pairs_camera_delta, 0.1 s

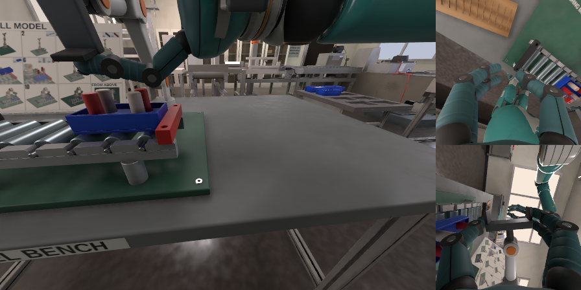R -114 -109 107, -93 23 -28, 2 -74 -68, 70, tips 0 -44 146, 12 43 147, -12 44 147. L -390 -113 91, 0 87 50, 80 -30 52, 24, tips 0 21 145, 12 -20 147, -12 -20 146. Base. Head 3 30. Camera 139, 0 -87 -50

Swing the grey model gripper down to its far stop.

R: position x=+3 y=+4 z=+5 rotation rx=+6.3 ry=-0.5 rz=+0.9 grip=-15 thumb thumb_x=+0 thumb_y=+16 thumb_z=-2 index index_x=+0 index_y=-21 index_z=-3 middle middle_x=+0 middle_y=-19 middle_z=-3 | L: position x=+1 y=+0 z=+0 grip=+1 thumb thumb_x=+0 thumb_y=+0 thumb_z=+0 index index_x=+0 index_y=+0 index_z=+0 middle middle_x=+0 middle_y=+0 middle_z=+0 | base forward=+0 left=+0 turn_left=+0.0 | head pan=+0.0 tilt=-0.1
